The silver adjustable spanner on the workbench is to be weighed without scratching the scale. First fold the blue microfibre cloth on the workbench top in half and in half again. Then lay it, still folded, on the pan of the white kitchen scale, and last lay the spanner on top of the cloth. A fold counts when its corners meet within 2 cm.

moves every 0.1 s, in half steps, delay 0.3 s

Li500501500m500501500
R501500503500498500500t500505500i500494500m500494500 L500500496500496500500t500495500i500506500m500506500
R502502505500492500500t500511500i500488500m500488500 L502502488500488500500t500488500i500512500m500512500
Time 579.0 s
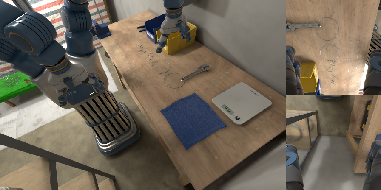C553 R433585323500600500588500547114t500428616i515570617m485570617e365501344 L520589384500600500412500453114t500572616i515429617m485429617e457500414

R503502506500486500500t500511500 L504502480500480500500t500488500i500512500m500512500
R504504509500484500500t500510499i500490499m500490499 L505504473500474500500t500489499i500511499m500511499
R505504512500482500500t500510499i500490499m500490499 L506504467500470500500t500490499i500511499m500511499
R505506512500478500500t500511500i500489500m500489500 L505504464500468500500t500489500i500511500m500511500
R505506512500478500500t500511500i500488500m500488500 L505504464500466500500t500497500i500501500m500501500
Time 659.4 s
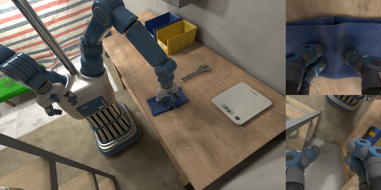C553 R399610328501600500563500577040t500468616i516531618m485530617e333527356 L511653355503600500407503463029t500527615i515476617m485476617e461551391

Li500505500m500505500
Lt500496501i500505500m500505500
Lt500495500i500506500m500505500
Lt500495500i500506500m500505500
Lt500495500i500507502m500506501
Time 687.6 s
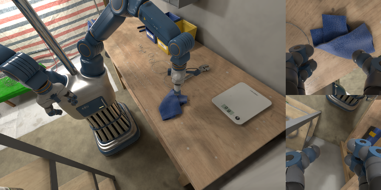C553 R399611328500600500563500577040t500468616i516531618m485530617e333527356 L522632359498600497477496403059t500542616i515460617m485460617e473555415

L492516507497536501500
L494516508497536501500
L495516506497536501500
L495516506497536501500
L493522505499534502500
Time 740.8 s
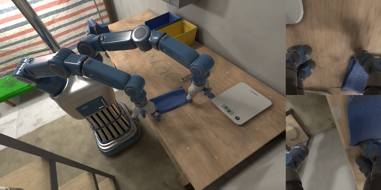C553 R483654329510598485599491510079t500449616i515551617m485550618e407581361 L550652356510599505415512449066t500546616i515458617m485458617e488592405

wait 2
Lt500497500
hold
R499506502
R500502500
R500496500
R502488496 Lt500499501
R504478493
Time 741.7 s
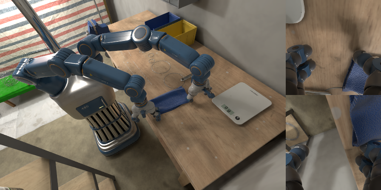C553 R483654329510598485599492510079t500449616i515551617m485550618e407581361 L550652356511599506415512449063t500543615i515458617m485458617e488592405

R505474491 L502504501
R505470491 L502500501
R504472493 L502490501
R503476495 L502480501
R501482498 L500468500t500501500
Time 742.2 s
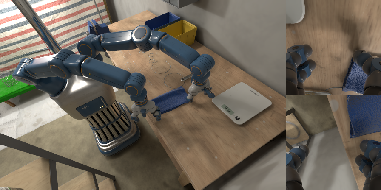C553 R484648327509598485599493509079t500449616i515551617m485550618e407582360 L551652357511599506415512449063t500543616i515458617m485458617e488592405

R500488500 L498462499
R499492502 L499468502
R499496502 L499478502
L500488500
hold
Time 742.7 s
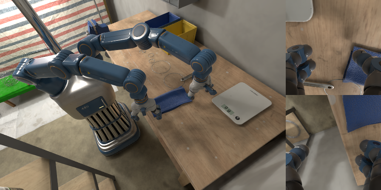C553 R484644327509599485599493509079t500449616i515551617m485550618e407582360 L551645357511599506415513449063t500543616i515458617m485458617e487589405

hold
hold
R482490500502494501500 L493494501
R462478500505490503500 L486490501
R443464501507486504500 L479482500
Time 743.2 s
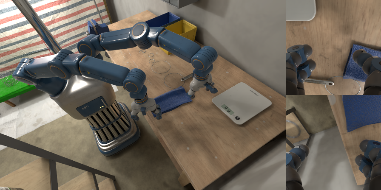C553 R484644327509598485599493509079t500449616i515551617m485550618e407582360 L551643356511599506415513449063t500543616i515458617m485458617e487588404

R427458502508482506500 L475480500
R418454502509478509500 L472478501
R413454502511478510500 L470478500500502500500
R411454501510478507500 L468478501
R411456501510478507500 L464480499499502502500
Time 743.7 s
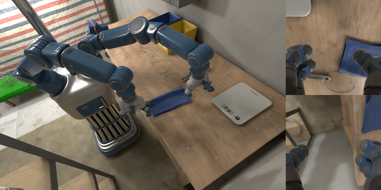C553 R468635327506600492597496524079t500449616i515551617m485550618e395560357 L545639356511599506415513449063t500543616i515458617m485458617e487582410

R410458504508476506500 L458482498498504504500
R407462505504476505500 L452486497497506505500
R404466506503474504500 L446488496497506505500
R406468507501474503500 L441492496499508506500
R406470507499474502500 L441494496498510508500
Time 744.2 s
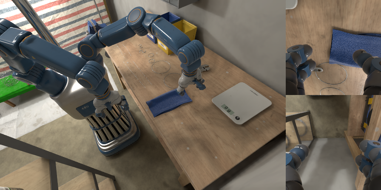C553 R444624327501600500590499544079t500449616i515551617m485550618e375542354 L535634356510599505413511452063t500543616i515458617m485458617e485575417

R406472507499474502500 L440494493496510507500
R413474506502476501500 L444494495496508507500
R422476506502480501500 L450494496497508505500
R441482505501484503500 L465496497498506504500
R462488503499490502500 L476496499498504504500
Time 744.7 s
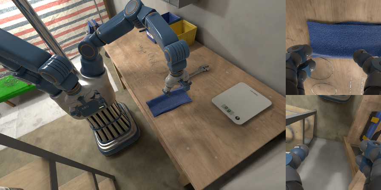C553 R418616330501600500576499565079t500449616i515551617m485550618e352531355 L519632354504600502409505459063t500543616i515458617m485458617e483569422

R482494500
R496496500500498500500 L496500500
hold
L500500500
L502502501
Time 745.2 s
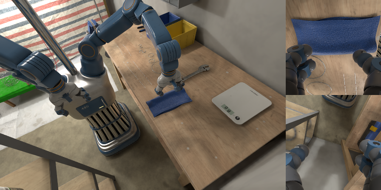C553 R409613330500600500570500571079t500449616i515551617m485550618e343528356 L513632354502600501408502462063t500543616i515458617m485458617e482567424

L500516500
L500534500
L500548500
L500554500
L500552500502498501500
L500546500
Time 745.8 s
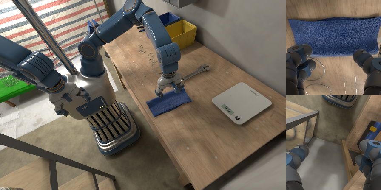C553 R409613330500600500570500571079t500449616i515551617m485550618e343528356 L513637354502600501408502462063t500543616i515458617m485458617e483569424

L500538500
L499528502
R499500502 L499514502
L500504500
L500500500
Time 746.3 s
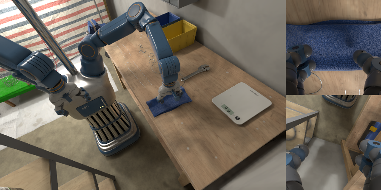C553 R409613330500600500570500571079t500449616i515551617m485550618e343528356 L513650354502600502408502461063t500543616i515458617m485458617e486575423

hold
L500500500
L500506500
L500512500
L499514502
L499510502
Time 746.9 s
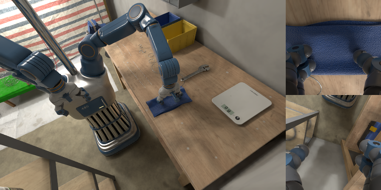C553 R409613330500600500570500571079t500449616i515551617m485550618e343528356 L513651354502600501408502461063t500543616i515458617m485458617e486576422

Li500501500
L500504500m500501500
L500504500500500500500
hold
Lt500501499
hold
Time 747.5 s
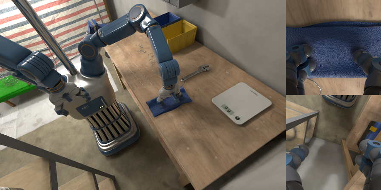C553 R409613330500600500570500571079t500449616i515551617m485550618e343528356 L513653354501600501408502461063t500543616i515458617m485458617e486576422

Lt500497500i500503500m500503500
Lt500495500i500505500m500505500
L499506502
Lt500495500i500505500m500505500
R500500500 Lt500495500i500505500m500505500
Li500505500m500505500
Lt500495500i500505500m500505500
L500506500501500498500i500505500m500505500
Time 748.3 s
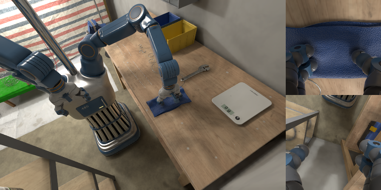C553 R409613330500600500570500571079t500449616i515551617m485550618e343528356 L513653354502600501408502461056t500540616i515462617m485462617e486576423

Lt500495500i500505500m500505500
Li500505500m500505500
L501506503t500496500i500505500m500505500
Lt500496500i500505500m500505500
L501506503501500498500t500496500i500505500m500505500
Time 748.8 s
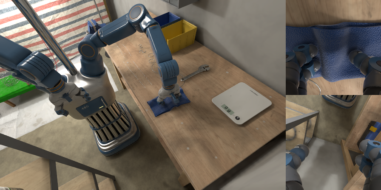C553 R409613330500600500570500571079t500449616i515551617m485550618e343528356 L513653354502600501408502461046t500536616i515467617m485467617e486576422

Lt500496500i500505500m500505500
Lt500496500i500505500m500505500
Lt500496500i500505500m500506500
Lt500496501i500505500m500506500
Lt500496501i500505500m500506500
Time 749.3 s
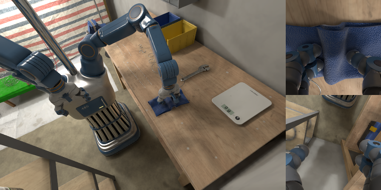C553 R409613330500600500570500571079t500449616i515551617m485550618e343528356 L513653354503600501408503461036t500532615i515473617m485473618e486576423

Lt500496501i500505500m500506500
Lt500495500i500505500m500506500
Lt500494500i500506500m500506500
Lt500494500i500506500m500507500
Lt500494500i500506500m500508502
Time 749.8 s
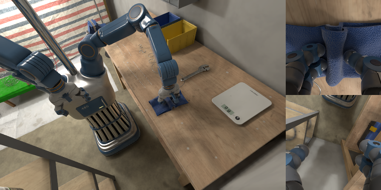C553 R409613330500600500570500571079t500449616i515551617m485550618e343528356 L513653354503600501408503461025t500527616i515479618m485480618e486576423

Lt500494500i500507503m500508502
Lt500494500i500507502m500508500
L500508500t500494500i500508500m500507499
L500508500t500493499i500506498m500506498
Lt500498499i500505498m500501500
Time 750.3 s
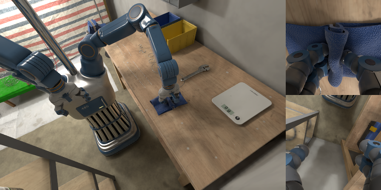C553 R409613330500600500570500571079t500449616i515551617m485550618e343528356 L513652354503600501408503461010t500520617i515486620m485488621e486576422

Lt500496498i500501500m500501500
Lt500491495i500506497m500506497
Lt500485492i500511495m500511495
L499506502t500482490i500513493m500514493
L499492502t500483490
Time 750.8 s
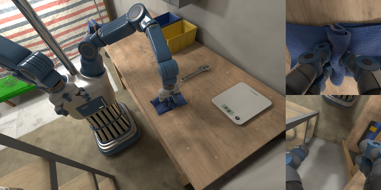C553 R409613330500600500570500571079t500449616i515551617m485550618e343528356 L513652354503600501408504461005t500519617i515491620m485490620e486576422

L499478502
L500466500
L500458500
L500458500
L500462500
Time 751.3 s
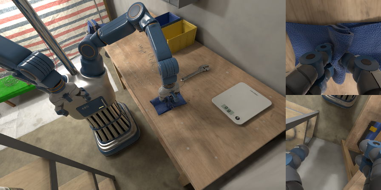C553 R409613330500600500570500571079t500449616i515551617m485550618e343528356 L513648354503600501408503461002t500517617i514492620m486493619e485573423

L500478500
hold
L499500502
hold
L500494500
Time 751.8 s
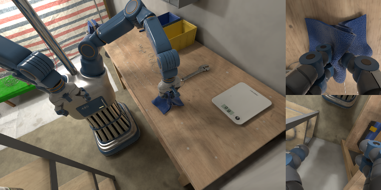C553 R409613330500600500570500571079t500449616i515551617m485550618e343528356 L513641354503600501408503461002t500517617i514492620m486493619e483570423

L500476500
L500460500500498500500
L503456499498488499500
L505462496494476499500
L509478496493468501500
L510490498492464503500
L508494497490464502500
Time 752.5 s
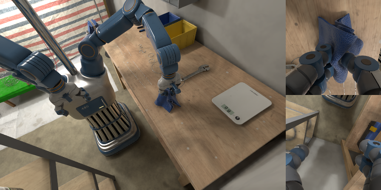C553 R409613330500600500570500571079t500449616i515551617m485550618e343528356 L514633353503600500411503455002t500517617i515492620m486493619e481566424

L509494496491464500500
L509494496491466500500
L509494496490466502500
L508496497490464502500
L509496496491464500500
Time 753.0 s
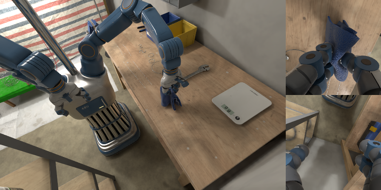C553 R409613330500600500570500571079t500449616i515551617m485550618e343528356 L516630352503600493430498429002t500517617i516493619m486493619e480564425

L509496496491464500500
L509494496491466500500
L508494497491466500500
L508494497490464502500
L509496496490464502500
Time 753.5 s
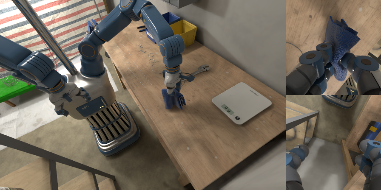C553 R409613330500600500570500571079t500449616i515551617m485550618e343528356 L519629351506599486458490410002t500517617i517493619m487493619e479562426

L509496496491464500500
L509494496491466500500
L509494496491466500500
L509494496492464503500
L509494496492464503500
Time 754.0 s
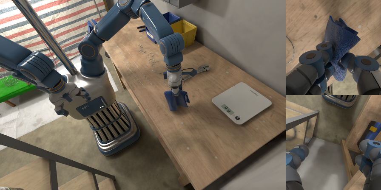C553 R409613330500600500570500571079t500449616i515551617m485550618e343528356 L521628350511597481489482402001t500517617i517494619m487493619e477559426

L509496496491464500500
L506494497491466500500
L506494497491466500500t500482489i497511493m497513492
L509496496491464500500e496496498
L509496496491464500500i497511493
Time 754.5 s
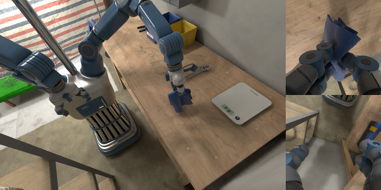C553 R409613330500600500570500571079t500449616i515551617m485550618e343528356 L524627349517596478522474406001t500517617i518494619m487493619e476557426

L509494496490464502500
L509492496490464502500
L509494496491466500500
L509498496490466497500
L510498494488468493500
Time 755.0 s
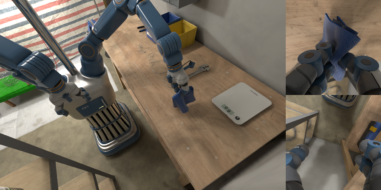C553 R409613330500600500570500571079t500449616i515551617m485550618e343528356 L526626347524594476552467421001t500517617i518494618m487493619e474555424

L513500493483470489500
L515502492480474483500
L514506494478482477500
L513506493478490473500
L513508493478494473500
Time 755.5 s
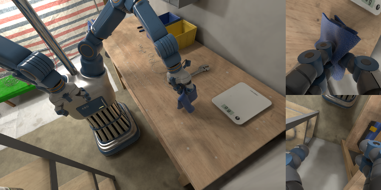C553 R409613330500600500570500571079t500449616i515551617m485550618e343528356 L529625346537589474570455445001t500517617i519495618m487493619e471551423

L511510492478498473500
L508512493481500472500t500481489e505506503
L507512495483500473500
L499518502484498475500
L484528509485500481500
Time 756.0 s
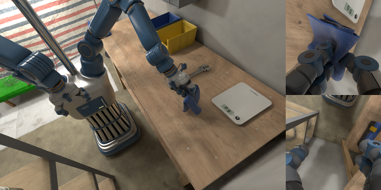C553 R409613330500600500570500571079t500449616i515551617m485550618e343528356 L533628344559571461558429461001t500517617i519495618m487493619e469549422

L470534518490500488500
L459538526
L456538529501500503500
L458536528503500506500
L461534527507500508500
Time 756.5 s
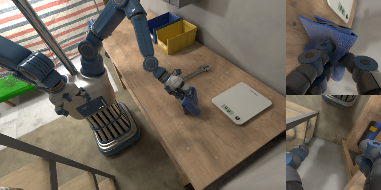C553 R409613330500600500570500571079t500449616i515551617m485550618e343528356 L529636346570555454546417469001t500517618i519495618m487493619e474555427

L461532527508500511500
L465526524507500513500
L469524520508500511500
L479516514505500507500
hold
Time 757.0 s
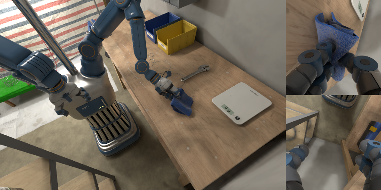C553 R409613330500600500570500571079t500449616i515551617m485550618e343528356 L517645354565562457552422465000t500517618i519495618m487493619e474554429

hold
hold
L499498502497498494500
L499494502491498486500
L499492502487500482500
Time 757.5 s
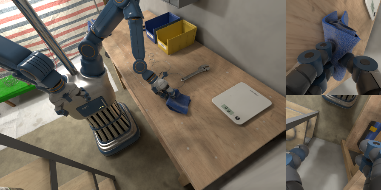C553 R409613330500600500570500571079t500449616i515551617m485550618e343528356 L514648356562566458555425463000t500517618i519495618m487493619e473554429

L500490500483500477500
L499490502482500475500
L494494503484500475500
L486502509485500481500
L480510512490500485500
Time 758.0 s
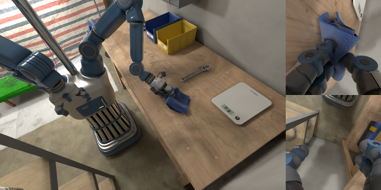C553 R409613330500600500570500571079t500449616i515551617m485550618e343528356 L514646356573549452540413473001t500517618i519495618m487493619e478560432

L486508509
hold
hold
hold
hold
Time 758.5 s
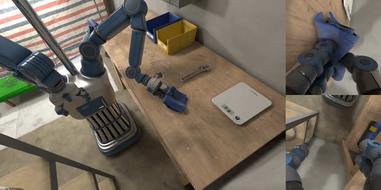C553 R409613330500600500570500571079t500449616i515551617m485550618e343528356 L511647358578537449531407480000t500517618i519495618m487493619e482567433

L505488498503500506500
L513474493509500514500
L517460489515502519500
L521452486519502524500
L521454486524506524500
L518458487525510522500
L516464491526516518500
